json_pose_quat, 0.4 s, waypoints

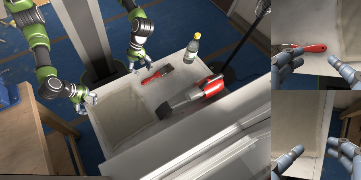R 468 -172 863, 21 4 -98, 24 -97 1, 43, tips 0 -31 146, 12 30 147, -12 30 147. L 427 155 901, 29 16 -94, -8 -98 -19, 44, tips 0 31 146, 12 -30 147, -12 -30 147. Camera 866 -78 1633, -43 18 -89, 46 89 -5
{"right": {"position": [0.468, -0.172, 0.863], "rotation": [0.009, -0.986, -0.122, -0.110], "gripper": 0.043, "thumb": [0.000, -0.031, 0.146], "index": [0.012, 0.030, 0.147], "middle": [-0.012, 0.030, 0.147]}, "left": {"position": [0.427, 0.155, 0.901], "rotation": [0.091, -0.984, 0.054, -0.141], "gripper": 0.044, "thumb": [0.000, 0.031, 0.146], "index": [0.012, -0.030, 0.147], "middle": [-0.012, -0.030, 0.147]}}

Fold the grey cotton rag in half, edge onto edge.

{"right": {"position": [0.449, -0.153, 0.855], "rotation": [0.006, -0.992, -0.047, -0.121], "gripper": 0.044, "thumb": [0.000, -0.032, 0.145], "index": [0.012, 0.030, 0.148], "middle": [-0.012, 0.030, 0.148]}, "left": {"position": [0.425, 0.082, 0.855], "rotation": [0.007, -0.991, -0.049, -0.121]}}
